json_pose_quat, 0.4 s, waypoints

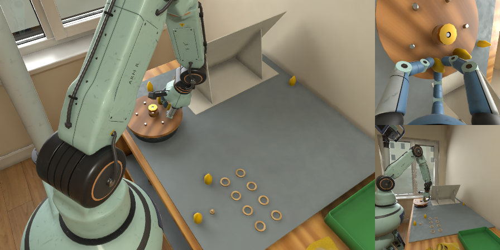R 323 284 86, -12 39 -91, 67 71 21, 18, tips 0 -16 146, 15 8 146, -15 10 146. Base. Camera 0 -366 844, 33 56 -76, 85 -52 -1
{"arm": {"position": [0.323, 0.284, 0.086], "rotation": [0.127, -0.342, -0.916, -0.164], "gripper": 0.018, "thumb": [0.000, -0.016, 0.146], "index": [0.015, 0.008, 0.146], "middle": [-0.015, 0.010, 0.146]}, "base": [0.000, 0.000, 0.000]}

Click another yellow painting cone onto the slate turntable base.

{"arm": {"position": [0.324, 0.284, 0.086], "rotation": [0.125, -0.334, -0.920, -0.162], "gripper": 0.022, "thumb": [0.000, -0.019, 0.146], "index": [0.017, 0.009, 0.146], "middle": [-0.018, 0.011, 0.146]}}
